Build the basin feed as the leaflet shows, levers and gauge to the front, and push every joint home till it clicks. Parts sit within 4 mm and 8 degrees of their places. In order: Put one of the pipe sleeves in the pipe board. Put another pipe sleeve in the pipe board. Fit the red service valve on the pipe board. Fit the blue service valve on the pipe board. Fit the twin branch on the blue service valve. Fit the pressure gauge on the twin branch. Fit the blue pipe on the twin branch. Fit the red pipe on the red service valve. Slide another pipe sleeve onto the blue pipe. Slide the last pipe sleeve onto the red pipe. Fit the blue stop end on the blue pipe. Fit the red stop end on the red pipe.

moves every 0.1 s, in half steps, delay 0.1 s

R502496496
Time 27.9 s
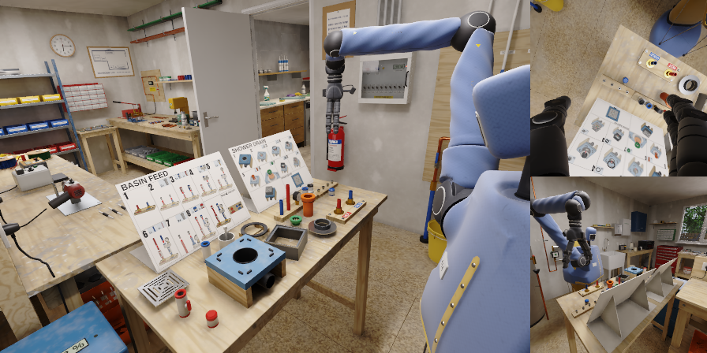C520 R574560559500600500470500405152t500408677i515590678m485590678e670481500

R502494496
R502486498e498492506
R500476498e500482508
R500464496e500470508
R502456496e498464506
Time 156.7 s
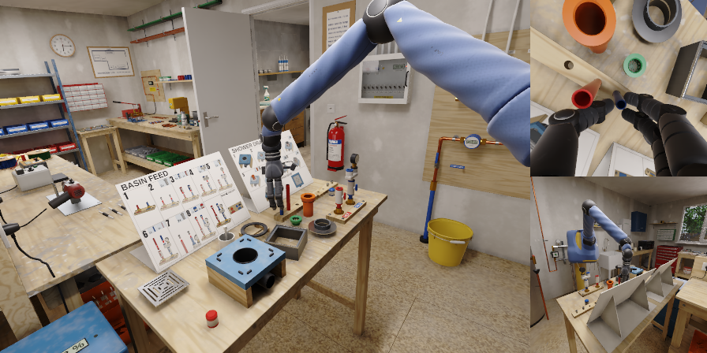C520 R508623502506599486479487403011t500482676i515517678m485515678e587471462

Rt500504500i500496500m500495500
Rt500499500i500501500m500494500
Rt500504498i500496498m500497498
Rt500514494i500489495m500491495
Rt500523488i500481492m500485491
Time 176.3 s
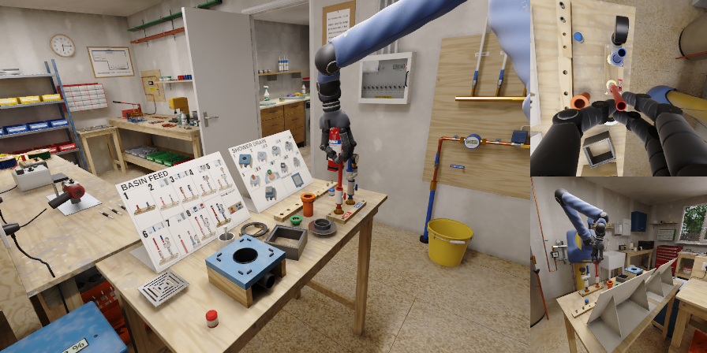C520 R565579498516599498573487433000t500487675i515514678m485501674e645449454

hold
R502496498
R500498498
R498498496
R498500496
R500502496
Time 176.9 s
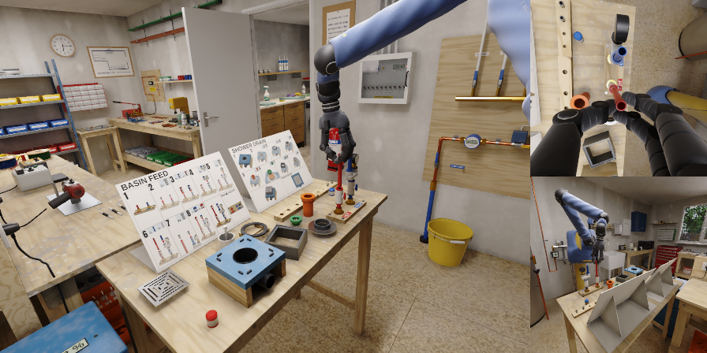C520 R565579498516599498573487433000t500487675i515514678m485501674e645449454

R502504496
R504504496
R502504498
R502506498
R502506498t500510496i500483492
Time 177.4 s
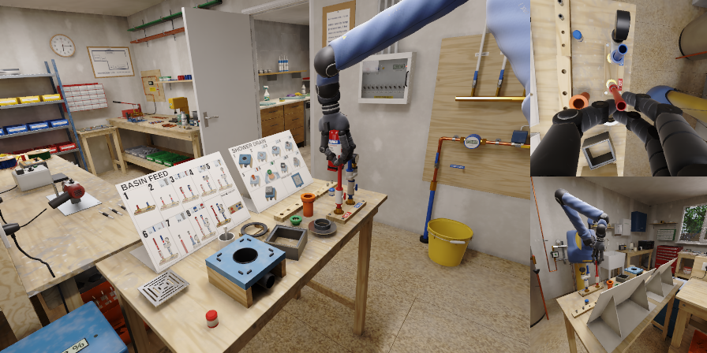C520 R565581497516599498573487433000t500487675i515514678m485501674e644450455

R502508500
R502508500
R502510500
R500508498
R500506496
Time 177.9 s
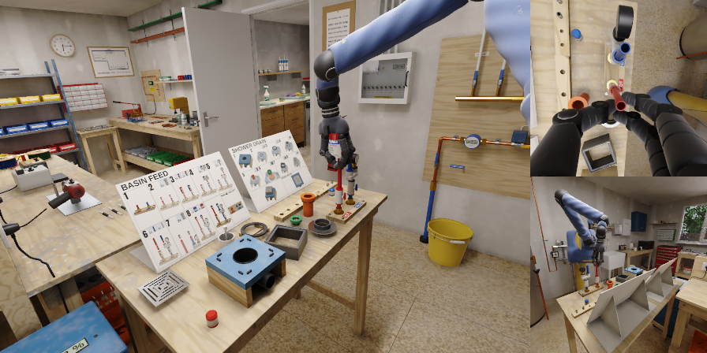C520 R565584498516599498573487433000t500487675i515513678m485501674e644452456

R500506496
R502506498
R502506500
R502506500
R502508500
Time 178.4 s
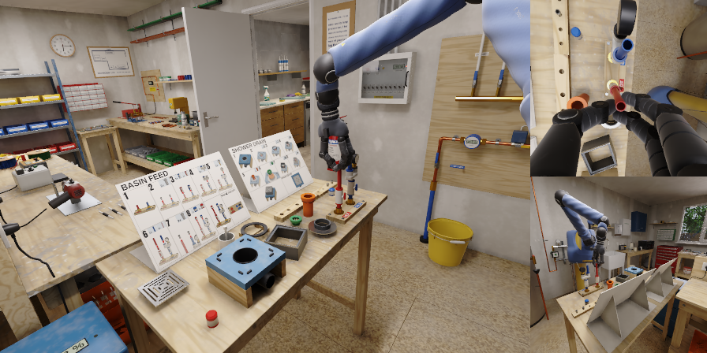C520 R564586498516599498573487433000t500487675i515513678m485501674e644453457

R502510498
R502498498
R502496498
hold
hold
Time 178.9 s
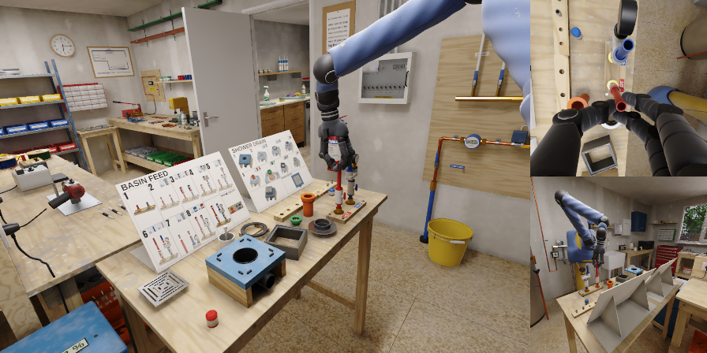C520 R564586498516599498573487433000t500487675i515514677m485501674e643453457

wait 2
R502498498t500506498i500489496
R502496498t500501500i500497499m500499500
Rt500499500i500501500m500501500
Rt500498500i500502500m500503500
Rt500496500i500503500m500504500
R502494496t500494500i500505500m500509501
R504478496t500489501i500510500m500516503
R504460498t500493501i500507500m500516504
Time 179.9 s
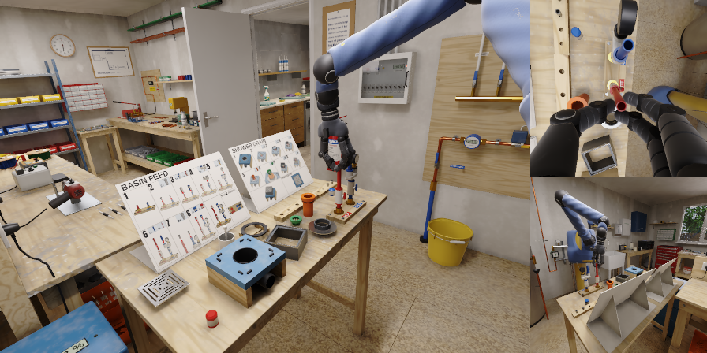C520 R564586498516599498573487433009t500482676i515519678m485507674e644452456

R504442498i500503500m500513503
R502436496t500499500m500508502
R502444496
R500460496
R500480498
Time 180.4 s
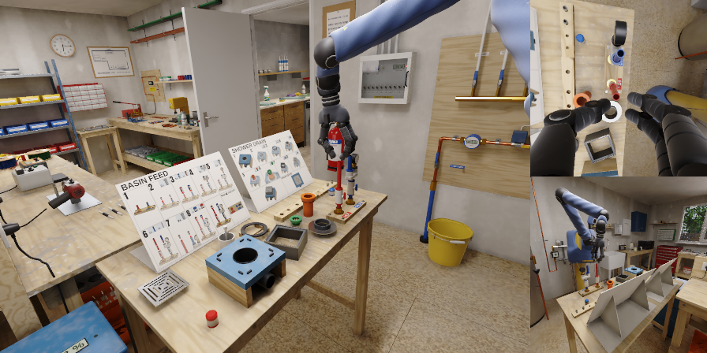C520 R565572497516599498573487433025t500476676i515523678m485523678e645445450

hold
hold
hold
Rt500499500i500501500m500501500
Rt500490504i500510503m500510503
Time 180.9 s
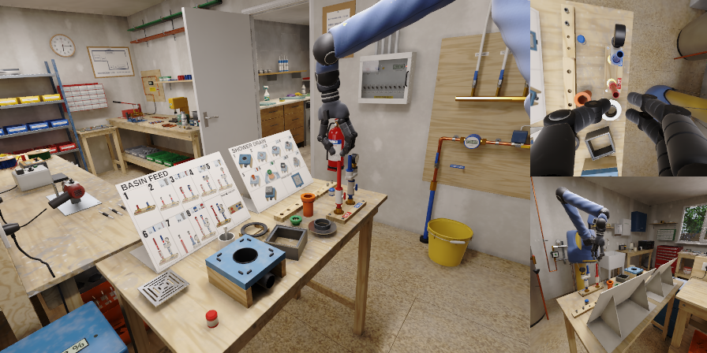C520 R564571497516599498573487433025t500475676i515523678m485523678e645445450

Rt500473507i500531506m500532506
R502496498t500446504i500547504m500547504
Rt500443497i500557497m500557497
Rt500458493
Rt500481494m500524494
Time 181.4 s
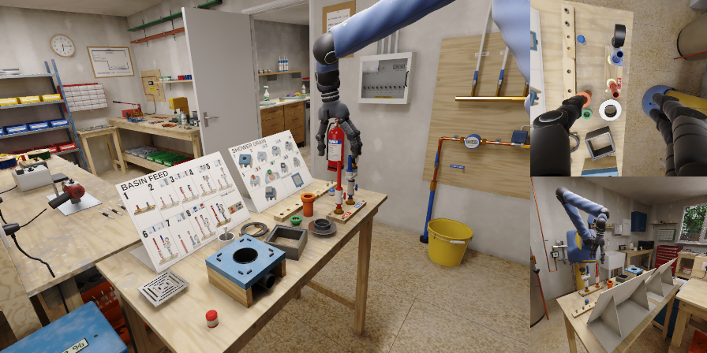C520 R564571497516599498573487433145t500415679i515582681m485582681e645445450

Rt500493497
Rt500497499i500503499m500503499
R504496500t500503500i500496500m500496500
R505492512t500512500i500488500m500488500
R507486530m500488500
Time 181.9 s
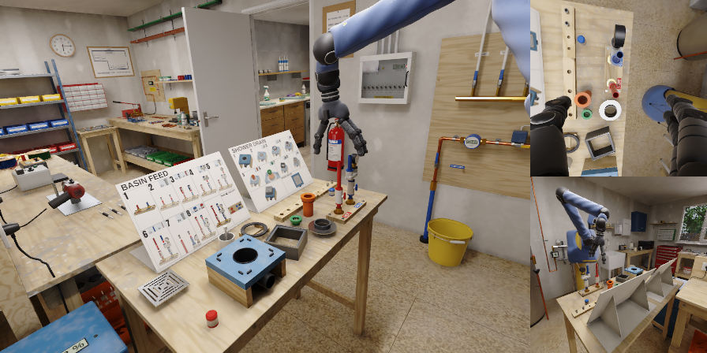C520 R565570499516599498573487433149t500413677i515585679m485585679e644445450

R510488558500500502500t500510499i500490499m500489499
R512492585t500507499i500490499m500489499
R520500599502500502500t500507500i500489500m500488500
R524506603502500504500t500506500i500488500m500487500
R524510603502500504500t500507500i500487500m500487500
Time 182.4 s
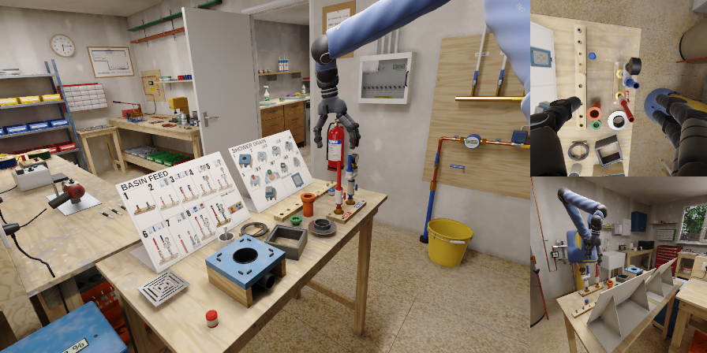C520 R568570521514599497574488433117t500427677i515567678m485566678e639448453

R520512603504500504500t500507500i500488500m500488500
R518520601504500504500t500508500i500488500m500487500
R518530599t500508500i500488500m500487500
R520540595502500504500t500509500i500488497m500488495
R516546591t500510500i500488491m500488489
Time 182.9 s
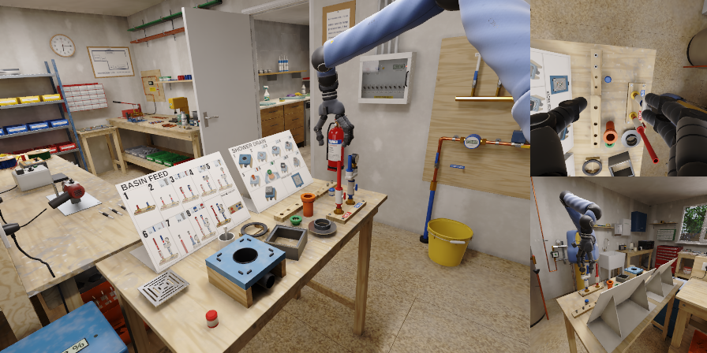C520 R573577549511599497574490433087t500438677i515549677m485547677e630458462

R516554589504500504500t500510500i500487485m500487483
R514560585504500504500t500510500i500488485m500489487
R513566571504500504500t500511495i500489490m500489492
R512572557t500512490i500490496m500490498
R506580540504500502500t500512485i500491499m500494499
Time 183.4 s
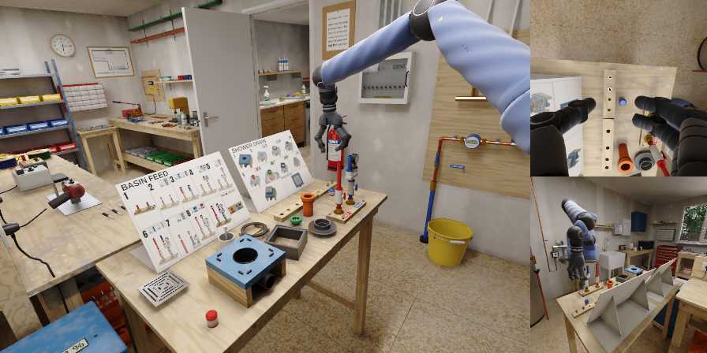C520 R576594570508600497574492433052t500455673i515530660m485529660e622475473

R505588526t500512486i500495500m500495500
R503592512502500502500t500510491i500495500m500496500
R502590504t500508496
R502584500502500502500t500506499
R502576496t500505500
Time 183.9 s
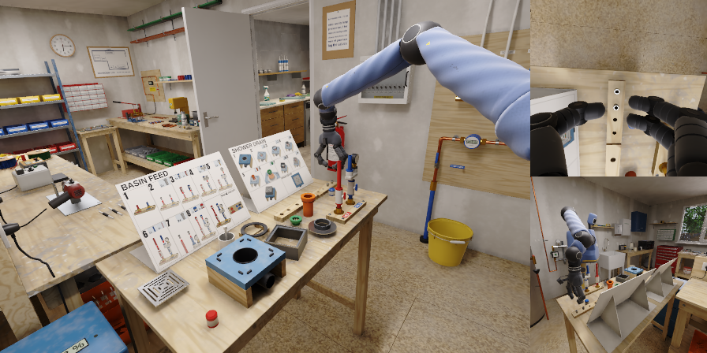C520 R576618575507600498574493433030t500470658i515523660m485523660e622490480

R504556494t500503500
R504534496t500505499i500498499m500498499e499542516
R502512496t500503500i500500499m500499500
Rt500503499i500498499m500497499
Rt500501500i500501500m500501500
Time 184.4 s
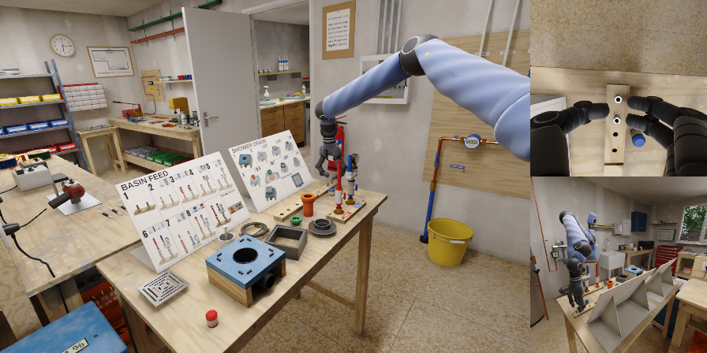C520 R576628574506600498574494433023t500476658i515522659m485521660e624495483

hold
R502498498t500500501
R502506498
R504516496
R504522496
R502522498
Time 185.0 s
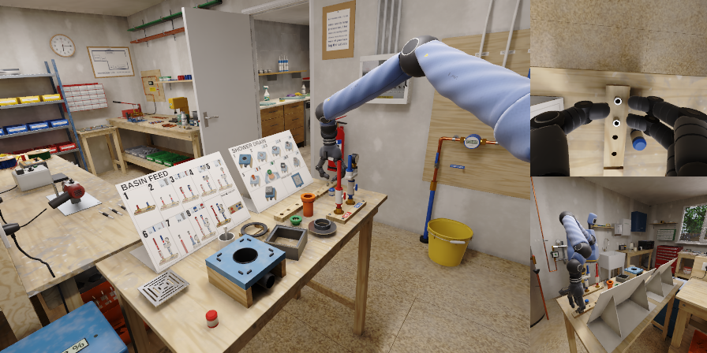C520 R577631574506600498574494433024t500476659i515522660m485523660e624497483

R502520498
R502514498
R502506498
hold
hold
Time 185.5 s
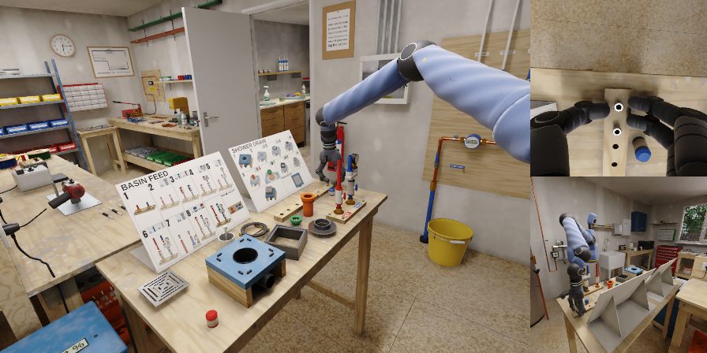C520 R577635574506600498574494433024t500476659i515522660m485523660e623499484

hold
R500498496t500506500i500496501m500495501
R498500496
Ri500495500m500495500
Rt500503500i500495500m500494500
Rt500502500i500495500m500494500
R502496498t500503500i500495500
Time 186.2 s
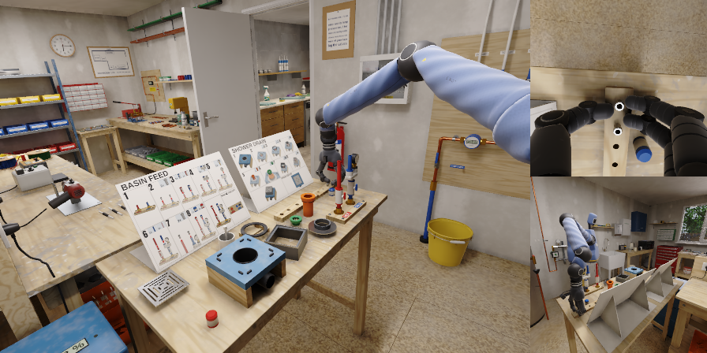C520 R576635574506600498574494433012t500482659i515517660m485516660e623499484

Rt500503500i500495500m500494500
Rt500499500i500499500m500494500
Rm500494500
Rt500502498i500497498m500499498
Rt500506497i500495497m500499497
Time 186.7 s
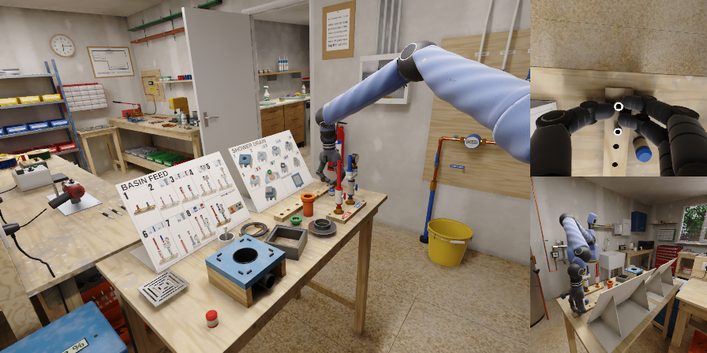C520 R576635574506600498574494433006t500482659i515514661m485508661e623499484

hold
Rt500504498m500499499
Rt500504499i500494498m500499500
hold
Rm500498500
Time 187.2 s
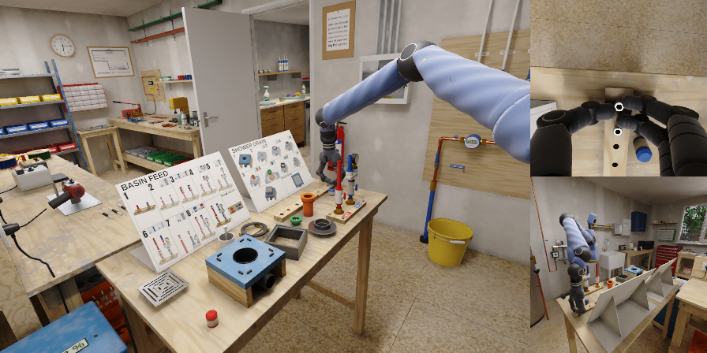C520 R576635574506600498574494433002t500485658i515514660m485507658e623499484

Rt500505498i500493497
Ri500492497
Ri500492496m500498499
Ri500491496
hold
Rt500505498
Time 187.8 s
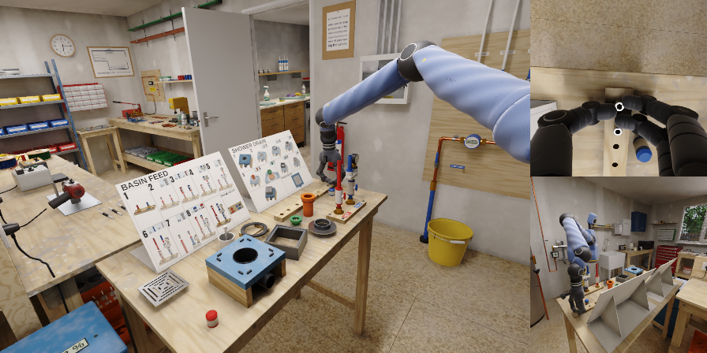C520 R576635574506600498574494433000t500486658i515513661m485504657e623499484

hold
Rt500506497
R502494498
R502492498i500491495m500499500
R502486496
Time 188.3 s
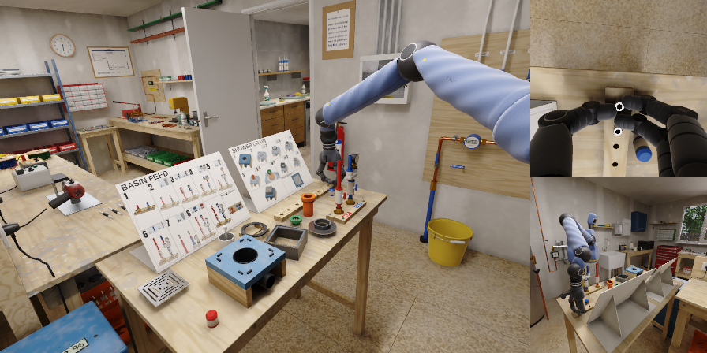C520 R576635574506600498574494433000t500486658i515514661m485504657e623499484

R502480494
R502466496
R504452496
R502426490
R501404480
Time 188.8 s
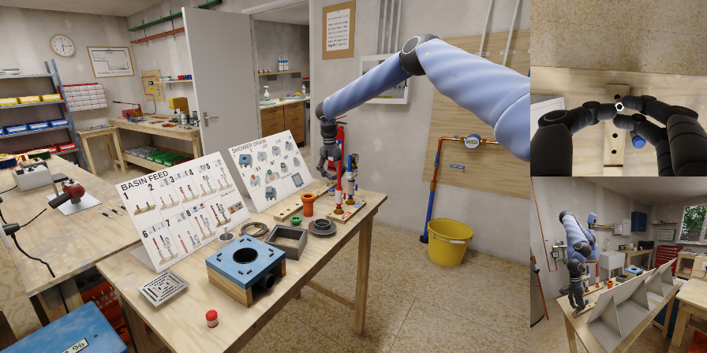C520 R576624573506600499574494433000t500486658i515514661m485503657e625492482

R501392466
R506394458
R508400446e523446471
R507410436
R505416426
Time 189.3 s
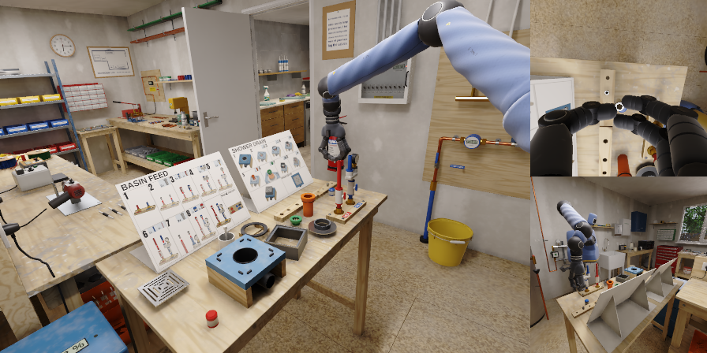C520 R577598561506600499574495433000t500486658i515514661m485503657e634472472

R505420418
R508426412
R506432406
R502436400
R498440396
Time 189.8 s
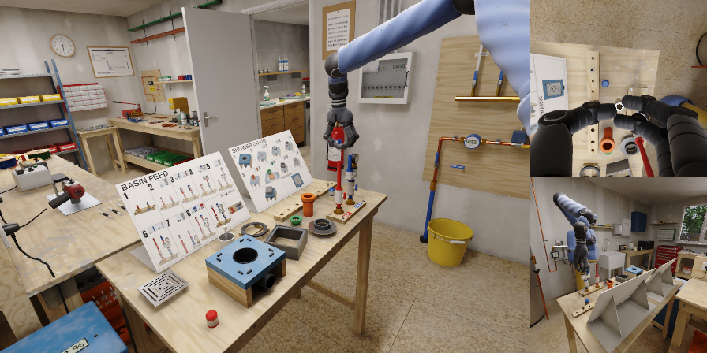C520 R578579538506600500574495433000t500486658i515514661m485503657e647455459

R500450394
R504462396e545480476
R504482414e550512502
R503500436e539530518
R502518464e517530521
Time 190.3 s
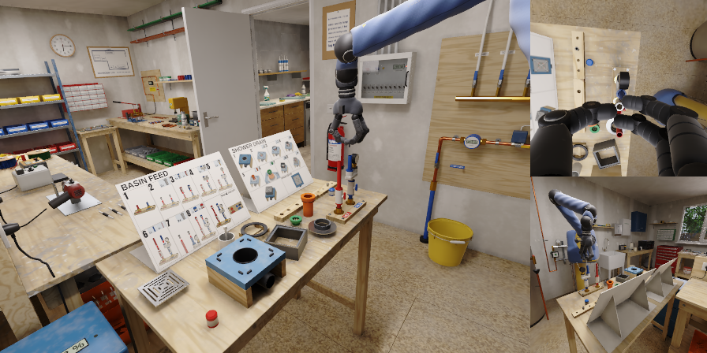C520 R579572514506600500574495433000t500486658i515514661m485503657e662451453

R501524484
R498514494
hold
hold
R502498496
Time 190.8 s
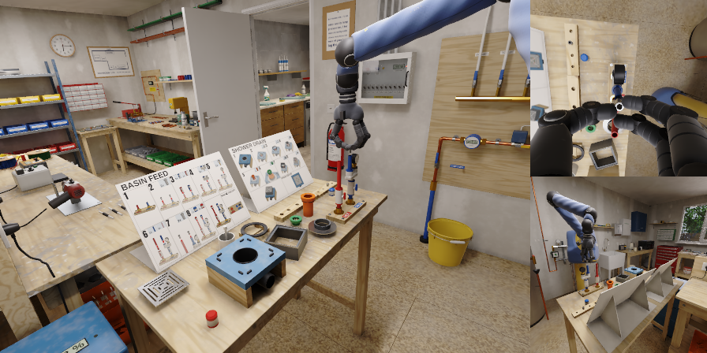C520 R579575512506600498574494433000t500486658i515514661m485503657e663453454

hold
hold
Rt500505498i500490495
R500498498
hold
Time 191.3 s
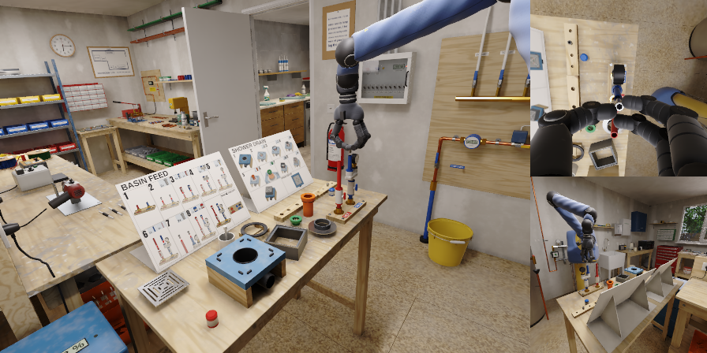C520 R579576512506600498574494433000t500486658i515513661m485503657e663454454

hold
hold
R502502498
R502508496
R502510496
R502510498
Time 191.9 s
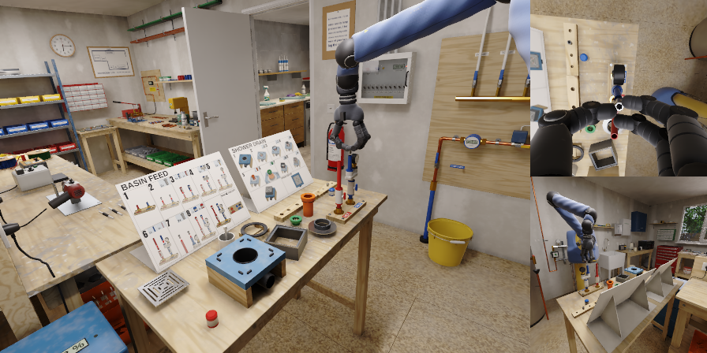C520 R579577512506600498574494433000t500486659i515513661m485503657e663454455

R502506498
R500504496
R500504496
R500506496
R502506498
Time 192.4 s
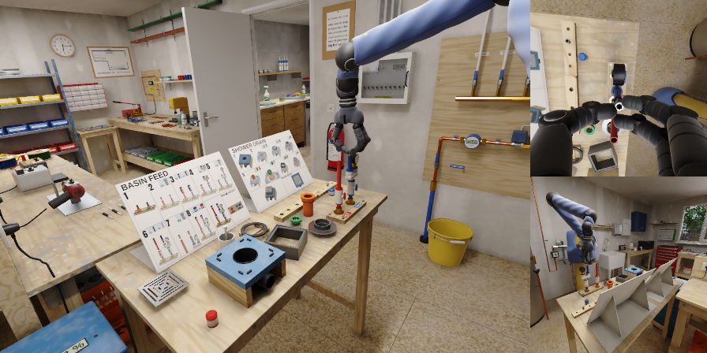C520 R579579512506600498574494433000t500486659i515513661m485503657e663455456

R500506498
R500504498
R500504496
hold
hold
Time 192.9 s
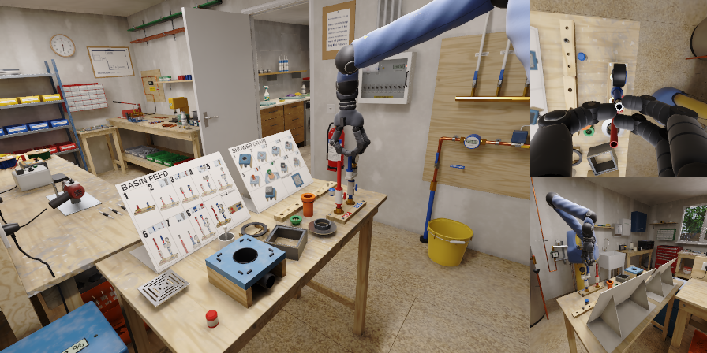C520 R579582512506600498574494433000t500486658i515513661m485503657e663456457

hold
hold
hold
R500496498
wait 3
Rt500503499i500495497
R500500498t500500499i500499500
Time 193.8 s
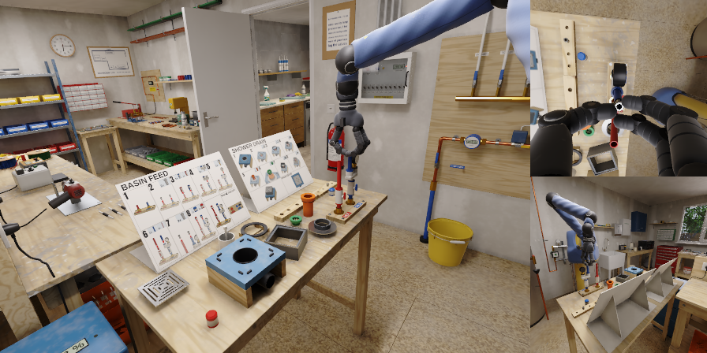C520 R579581512506600498574494433000t500486659i515513661m485503657e663456457

Rt500498500i500501500m500502500
Rt500497500i500502500m500503500
Rt500496500i500504500m500505500
R502496498t500492500i500508499m500513501
R502482500500498500500t500488501i500510499m500515502
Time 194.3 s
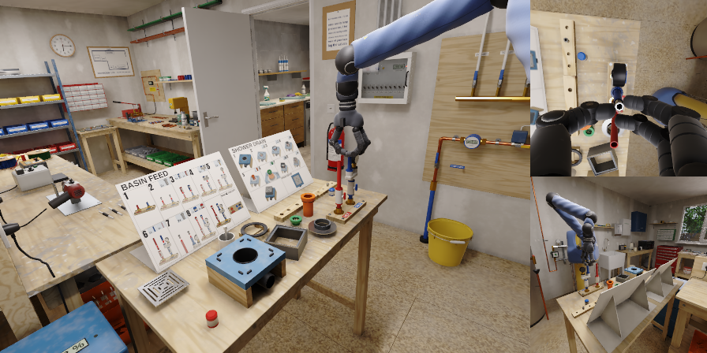C520 R579582512506600498574494433006t500483658i515517661m485507657e663456457

R500466506t500492500i500505499m500513502
R495460526500498500500t500498500m500508502
R490468552500496500500
R485488579500494500500
R482506597500492500500
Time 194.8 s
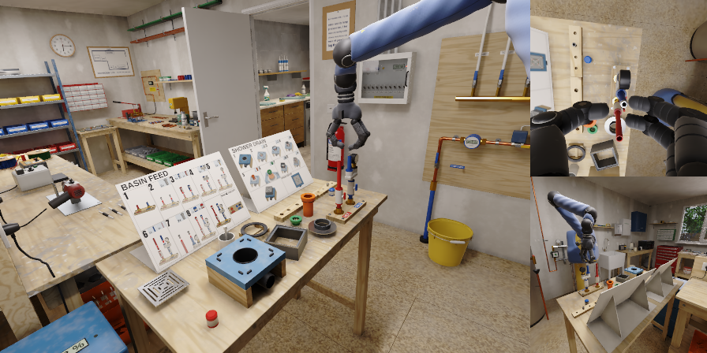C520 R577574520506600498576494435025t500475658i515523660m485522660e655454457

R484524603502490500500
R486538599502488500500
R486548591504486500500
R486556586504488500500
R489566578504488502500
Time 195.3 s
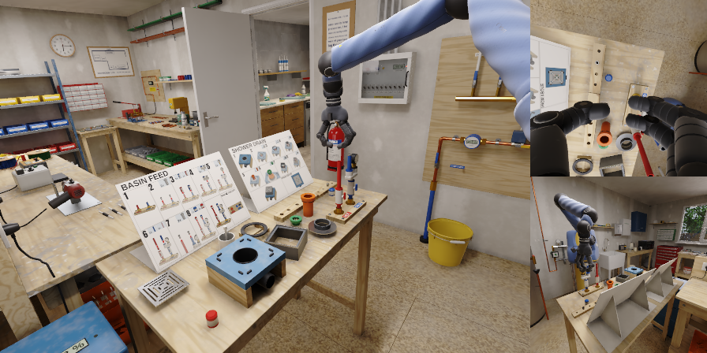C520 R572584547507600498582493444024t500476658i515523660m485522660e636464467

R493574570502488502500
R496580556502488500500
R498584542504490500500
R497590526504492500500
R497592514504492502500e486576537
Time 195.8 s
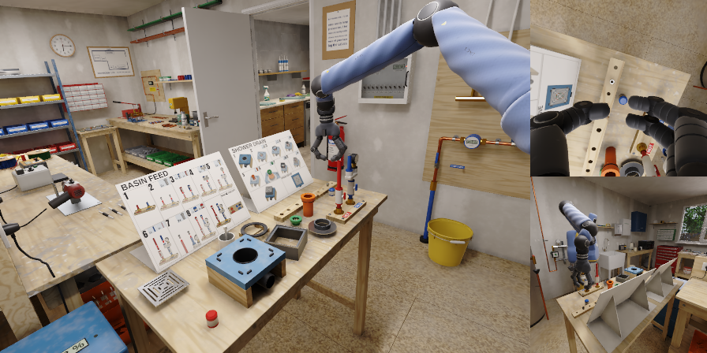C520 R570606564507600499587493452024t500476658i515523660m485522660e626480476

R500588506e493572534
R500578500502496502500e491562528
R500556496502498500500e489548522
R500536496
R500516496
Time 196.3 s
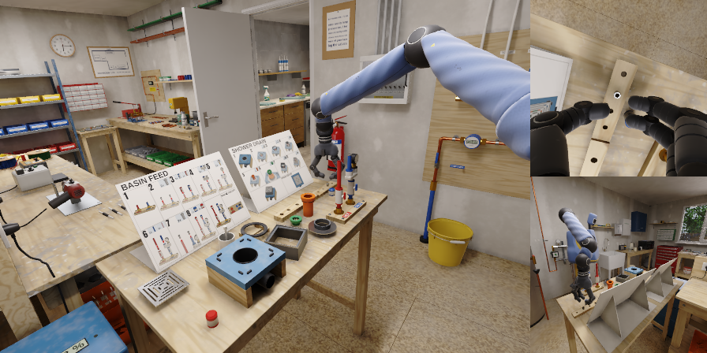C520 R569626565507600500589494455024t500476658i515523660m485522660e626491481

hold
R502496498
hold
hold
hold
R504506500
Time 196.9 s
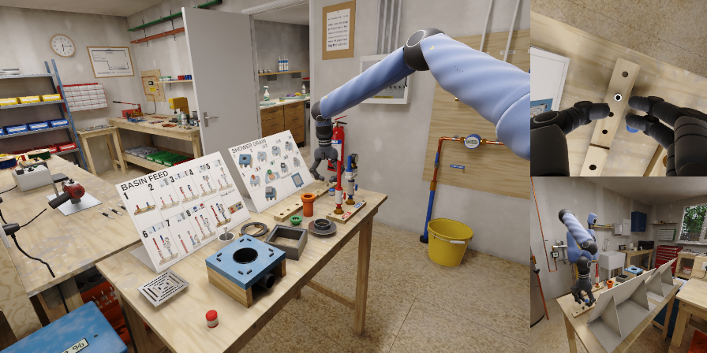C520 R569628565507600500589494455024t500476658i515523660m485522660e626492482

R504516502
R502524502
R502524500500502500500
R502520500
R502512500
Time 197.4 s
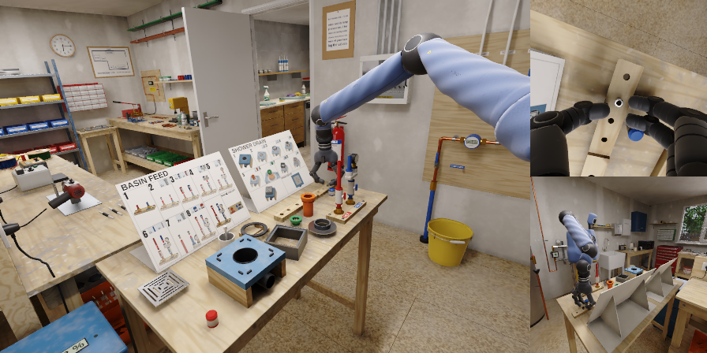C520 R570634566507600500589494454024t500476658i515523660m485522660e624496483

hold
R502498498
hold
hold
R502498498t500507500i500495500m500495500
hold
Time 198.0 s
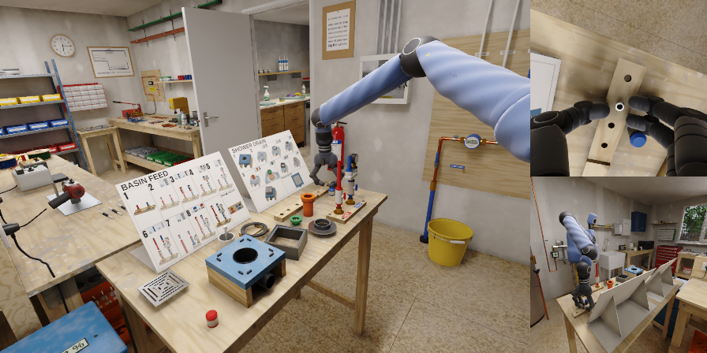C520 R570635566507600500589494454023t500477658i515522660m485522660e624496483

R502498498i500495500
Rt500503500i500495500m500495500
Rt500502500i500495500m500495500
Rt500502500i500495500m500495500
Rt500503500i500495500m500495500
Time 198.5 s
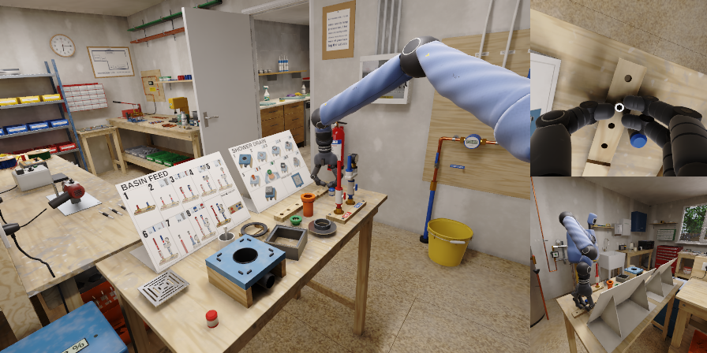C520 R570635566507600500589494454008t500483658i515515660m485514660e624496483

Rt500499500i500500499m500495500
Rt500498500i500501500m500495500
Rt500499500i500499499m500501500
Rt500503499i500496499m500500499
Rt500506498i500494498m500498498
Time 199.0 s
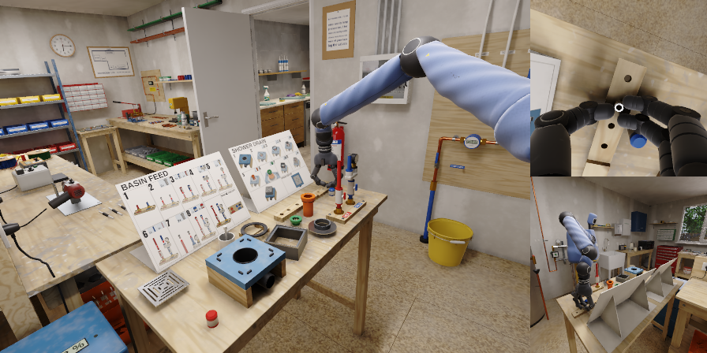C520 R570635566507600500589494454007t500483658i515514660m485510660e624496483

Rt500508496i500493497m500495497
Rm500496498
Rt500506497i500492497m500497499
Rt500505498
hold
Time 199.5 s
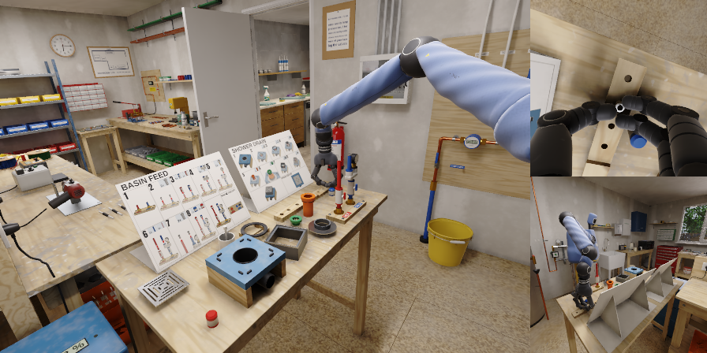C520 R570636566507600500589494454001t500486657i515514661m485505657e624496483

Rt500505498i500491496m500499500
hold
R502494498
R502490498
R502484498
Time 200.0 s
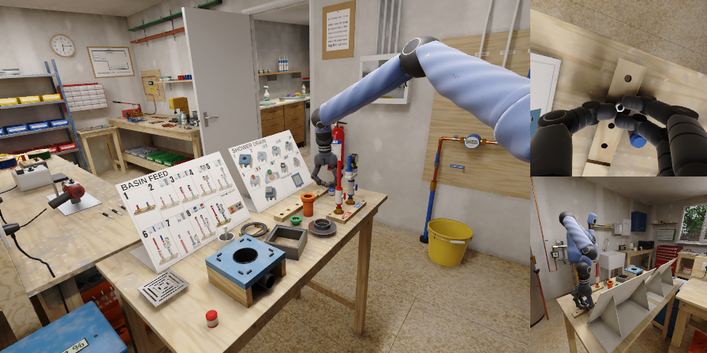C520 R570635566507600500589494454000t500486658i515514661m485505657e624496483

R502478498
R502468498
R502454498
R502432494
R503412488500502502500
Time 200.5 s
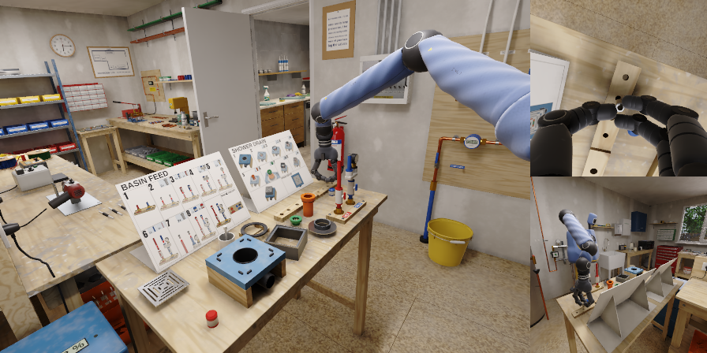C520 R570625566507600500589494454000t500486658i515514661m485505657e625490481

R499398480500504500500
R495396470498506500500
R494398458498508500500e505458478
R494404448498510500500
R495410438498510500500
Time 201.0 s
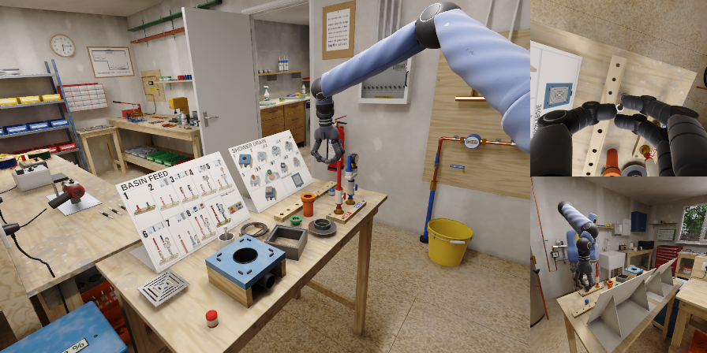C520 R568599557506600500586495449000t500486658i515514661m485505657e631473473

R495416428498510500500i500490495m500499500
R495426418498510500500
R496434410498510500500
R496440404498510500500
R498444400498510500500
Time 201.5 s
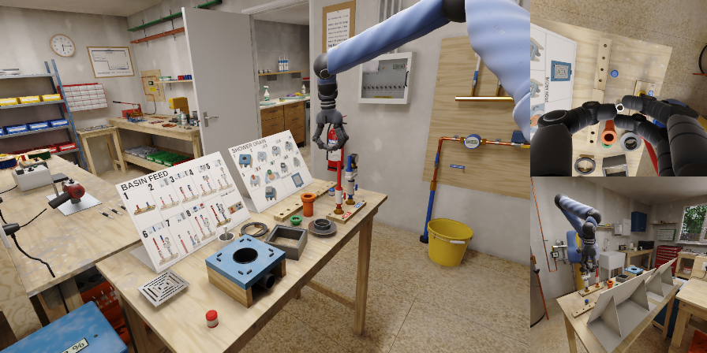C520 R567580536506600500581495441000t500486658i515514661m485504657e643459463

R496452394496510500500
R493460392496510500500
R490470394496508500500
R492482400498508500500
R494498414
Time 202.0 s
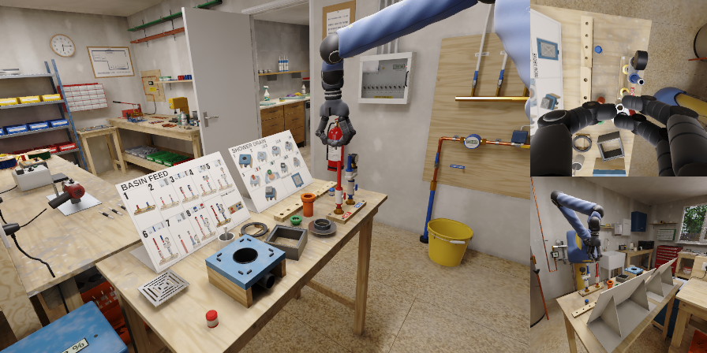C520 R565571508506600500576496435000t500486658i515514661m485504657e654452455

R497512434496504500500
R498522460e503522520
R501524482e497524522
R502514494
R502504496
